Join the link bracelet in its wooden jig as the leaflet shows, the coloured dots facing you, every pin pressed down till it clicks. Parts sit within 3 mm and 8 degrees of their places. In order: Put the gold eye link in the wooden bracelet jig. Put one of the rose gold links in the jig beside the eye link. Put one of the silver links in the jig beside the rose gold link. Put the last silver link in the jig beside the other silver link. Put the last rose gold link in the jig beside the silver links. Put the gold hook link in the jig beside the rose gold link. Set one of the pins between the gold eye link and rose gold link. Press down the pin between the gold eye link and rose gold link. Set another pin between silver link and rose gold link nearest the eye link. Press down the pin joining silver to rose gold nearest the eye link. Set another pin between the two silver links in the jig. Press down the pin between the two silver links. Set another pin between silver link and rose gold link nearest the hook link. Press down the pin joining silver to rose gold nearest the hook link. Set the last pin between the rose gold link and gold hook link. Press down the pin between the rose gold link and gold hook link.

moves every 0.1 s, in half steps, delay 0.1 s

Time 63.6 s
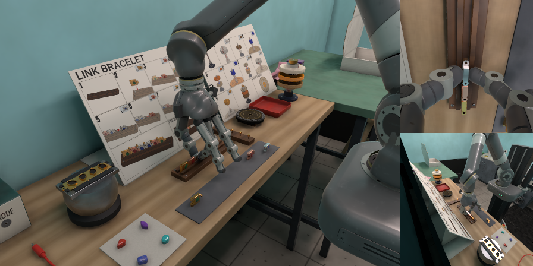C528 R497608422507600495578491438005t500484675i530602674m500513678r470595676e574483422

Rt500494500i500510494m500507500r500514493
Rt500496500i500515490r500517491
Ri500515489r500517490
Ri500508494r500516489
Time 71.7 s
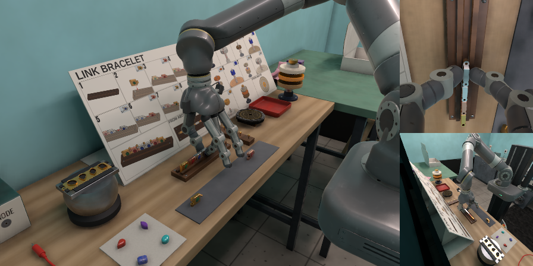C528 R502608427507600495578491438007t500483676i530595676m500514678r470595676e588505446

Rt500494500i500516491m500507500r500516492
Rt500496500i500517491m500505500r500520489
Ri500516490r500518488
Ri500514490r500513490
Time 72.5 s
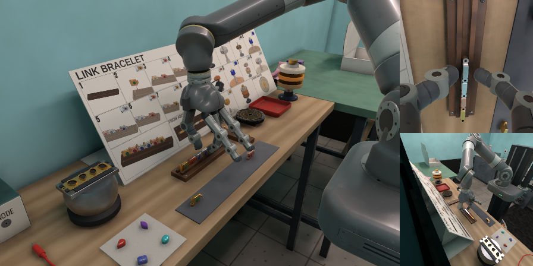C528 R502605427507600495578491438019t500478676i530624658m500520678r470623658e589504445

R550476504e554486488
R574488505498498500500e574490488
R590498506e586488484
R598502505498498498500e589488478
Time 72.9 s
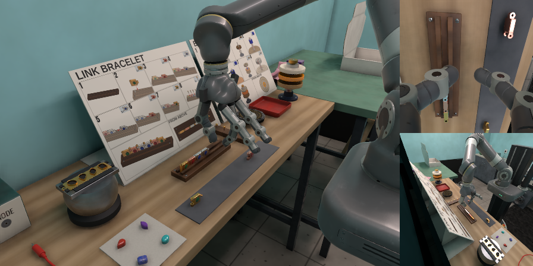C528 R514601428507600494579491439019t500478676i530625657m500520678r470624657e600500442

R592508505e583494477
R572514504
R548516502
R522510501
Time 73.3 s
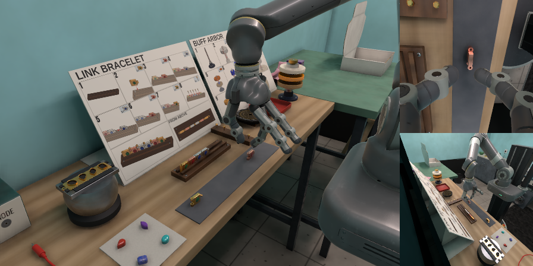C528 R533603429507600494579491439019t500478676i530625657m500520678r470624657e618498437

R506504501
hold
hold
R500520500
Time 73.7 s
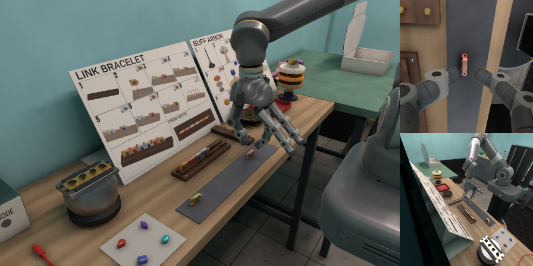C528 R534604429508599494579490439019t500478676i530625657m500520678r470624657e621499436

R500540500500498498500
R500534500
R500518500500500500500
hold
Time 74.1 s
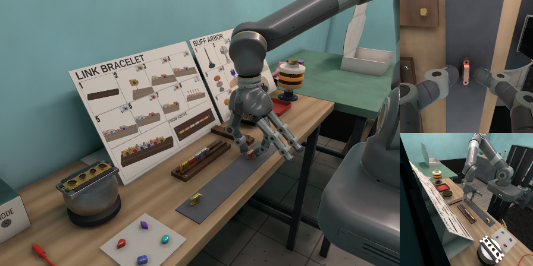C528 R534610429509599494579489440019t500478676i530625657m500520678r470624657e618500439

hold
hold
R500500500
Rt500504500m500495500
Rt500505500
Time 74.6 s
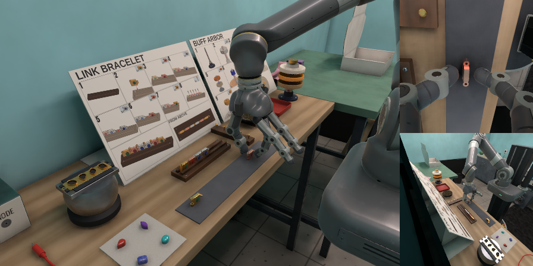C528 R534611429509599494579489440019t500478676i530625657m500520678r470624657e618501439

Rt500505500m500495500
Rt500505500m500494500
Rt500505500m500495500
Rt500505500m500494500
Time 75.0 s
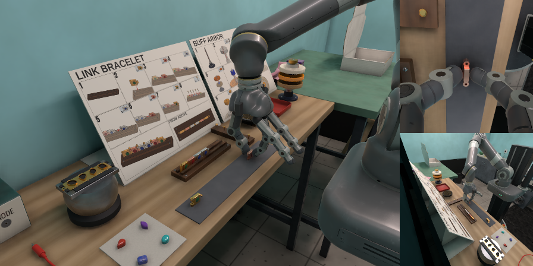C528 R534611429509599494579489440007t500483676i530625657m500514678r470624657e618501439

Rt500501500m500498499
Rt500503498i500499501m500493496r500498502
Rt500506497i500495504m500488494r500494505
Rt500508496i500491508m500486494r500493506
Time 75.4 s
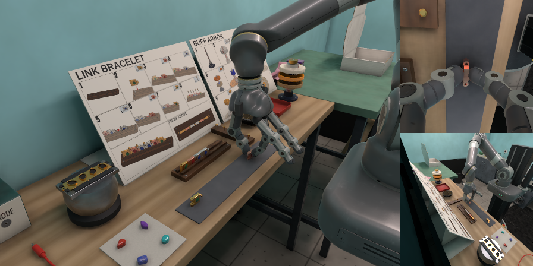C528 R534611429509599494579489440005t500485676i530624657m500512678r470624657e618501439

R500496500m500487495r500492506
R500478500i500492506r500492506
R498460500i500492506r500492506e512488487
R483454504i500492505r500492505
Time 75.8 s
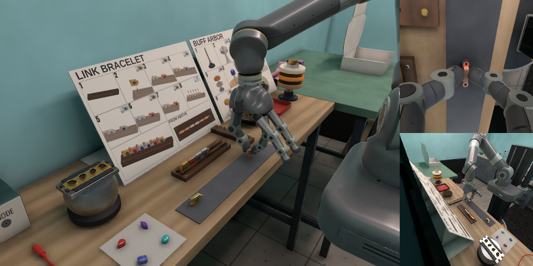C528 R534607429508599494579489440003t500485675i530614666m500511678r470614666e619500438

R465458508i500493505r500492505
R442474511r500492505
R428492516500502500500i500496502r500492505
R419500519i500501499r500491504
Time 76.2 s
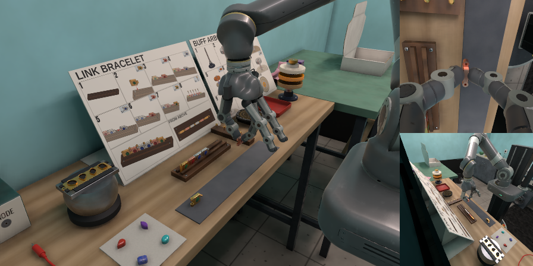C528 R525600431509599494579489440003t500485675i530607671m500511678r470604672e614498438

R422502517500502500500i500501499r500494503e429518524
R438506513i500497501r500495502e443520520
R457510509e462516514
R477506505t500508497i500495502
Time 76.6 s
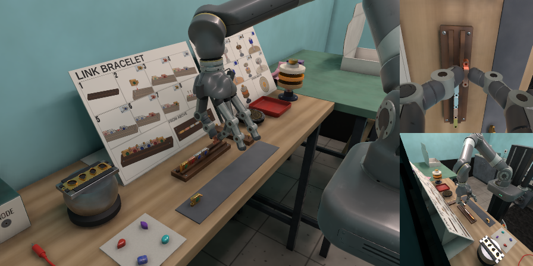C528 R510601434509599493578488439003t500485675i530603672m500511678r470596676e598501443

Ri500495503
Ri500494503
hold
R500502500
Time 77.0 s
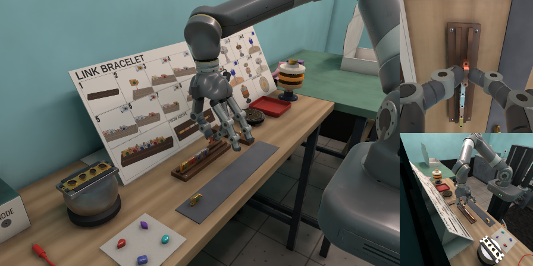C528 R508602435509599493578489439003t500485675i530597676m500511678r470595676e596502444

R500516500502500502500
R502530500504500504500
R502528498
R500520500
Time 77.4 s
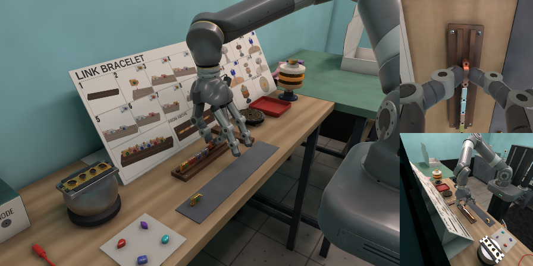C528 R508606435507600495578491439003t500485675i530595676m500511678r470595676e596503444

R498512498
R496506496
R495500491
R493500489
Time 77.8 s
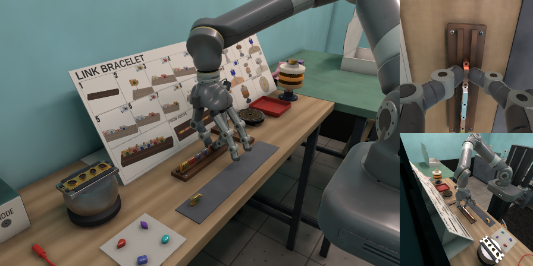C528 R507608434507600495578492439003t500485675i530595676m500511678r470595676e595504445

R493500491
R496500496
R498500498
hold
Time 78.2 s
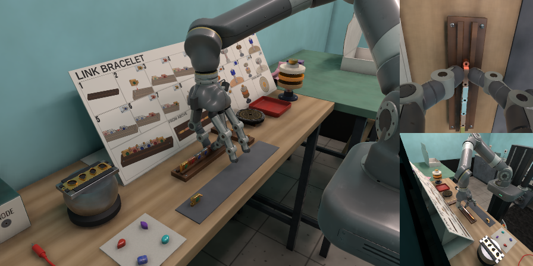C528 R506608433507600495578492438003t500485675i530595676m500511678r470595676e594504445

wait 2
Rt500504499m500494498
Rt500501500m500499500
Rt500498500m500501500
Rt500497500m500503500
Rt500496500m500504500
Rt500494500i500508496m500507500r500508496
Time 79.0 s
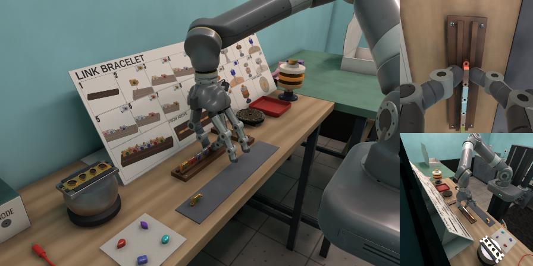C528 R506608433507600495578492438007t500483676i530595676m500513678r470595676e594504445

Ri500517491r500516491
Ri500520487r500517490
Ri500518487r500516490
Ri500511492r500512492
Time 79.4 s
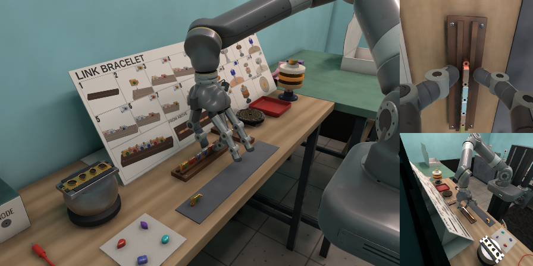C528 R506608433507600495578492439018t500478676i530611668m500520678r470608669e593504445

R500490500i500508493r500510492
R500472500i500504496r500507494
R497464490i500503497
R493468471500502500500e497488492
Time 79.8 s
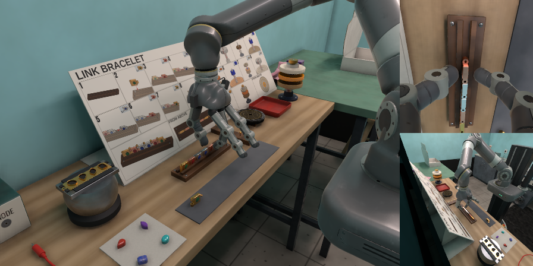C528 R506605433507600495578492439020t500477676i530622659m500520678r470622659e594503444

R490480447500504498500e487492494
R486492426500504498500e472494495
R482498413498504500500
R480500409498504500500
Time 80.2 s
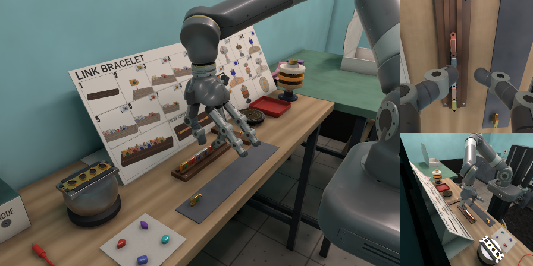C528 R504601422507600495577491437020t500477676i530624657m500520678r470624657e591501442

R482500409498504500500
R482500409498504500500
R482502409e450504494
R484504410498504500500e446508494
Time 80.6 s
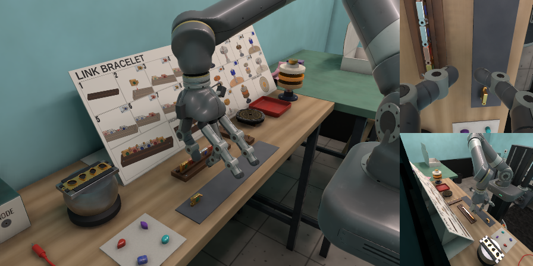C528 R500601401507600494575491434020t500477676i530624657m500520678r470624657e581499440

R485508420
R487514438498502500500
R492514463
R498508486
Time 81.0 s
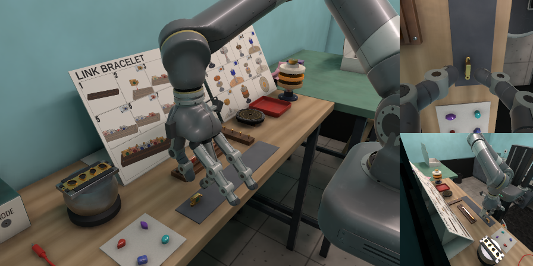C528 R497602385508600494573490433020t500477676i530624657m500520678r470624657e570500438

hold
hold
hold
R500522502
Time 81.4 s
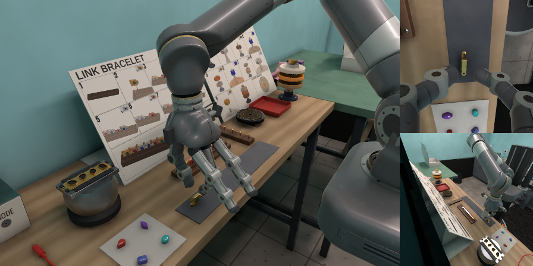C528 R496604382508599493573490432020t500477676i530624657m500520678r470624657e568500438

R500540502
R500534500
R500518500
R500508500
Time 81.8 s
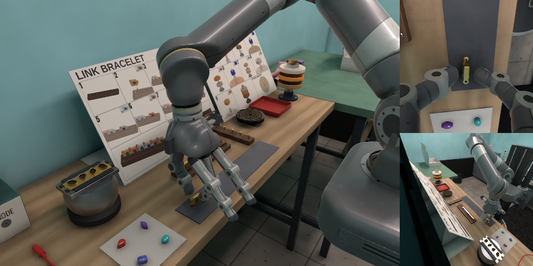C528 R496609382508599493573490432020t500477676i530624657m500520678r470624657e566503439

hold
hold
hold
Rt500505500m500495500
hold
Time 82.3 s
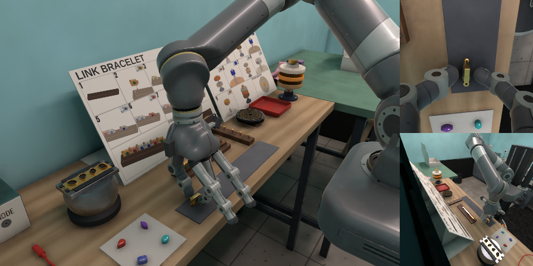C528 R496611382508599493573490433019t500477676i530624657m500520678r470624657e565503439

Rt500505500m500494500
Rt500505500m500494500
Rt500505500m500494500
Rt500505500m500494500
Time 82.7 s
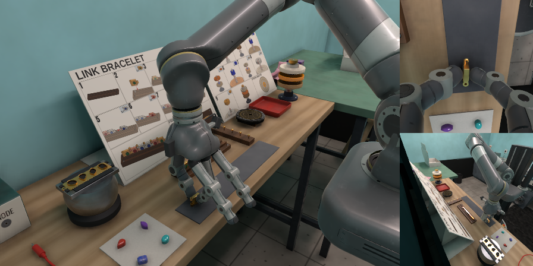C528 R496611382508599493573490433008t500483676i530624657m500514678r470624657e565503439

Rt500501499m500497498
Rt500504498i500497503m500491496r500497503
Rt500507497i500494505m500487494r500493506
Rt500508497i500492506m500487494r500493506
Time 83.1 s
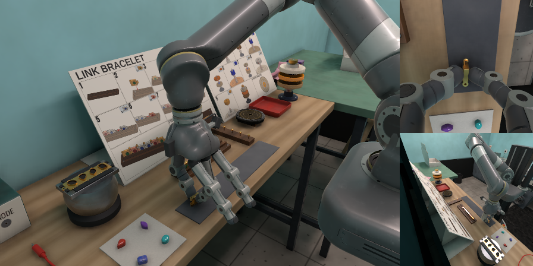C528 R496611382508599493573490432004t500485676i530623658m500512678r470623659e565503439

R500488500t500509496i500492506m500486494r500492506
R500468500i500492506r500492506e514492500
R505454513i500492505r500492506
R510452533500498500500t500508497i500492505r500492505
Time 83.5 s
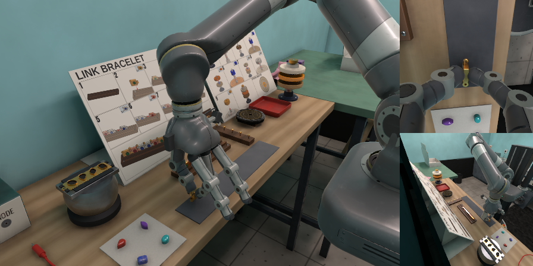C528 R496606383507599493573490433003t500485675i530613666m500511678r470613666e567502439

R517466560i500492505r500492505
R524486585498496500500i500492504r500492505
R527498602i500492504r500492504e566504518
R528500606500496498500i500493504r500495503e563506515
